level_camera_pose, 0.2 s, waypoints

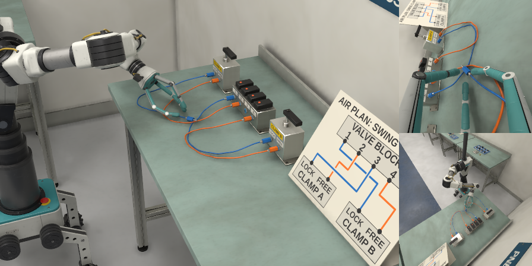R -76 1033 1693, 71 47 -52, -38 88 28, 28, tips 0 -20 199, 18 10 199, -18 10 199. Base. Camera 1947, -1 56 83, 100 1 0
R481758673571547448462588528028t500500500i500500500m500500500 B500500500

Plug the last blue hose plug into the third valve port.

R485763671570550448460587530028
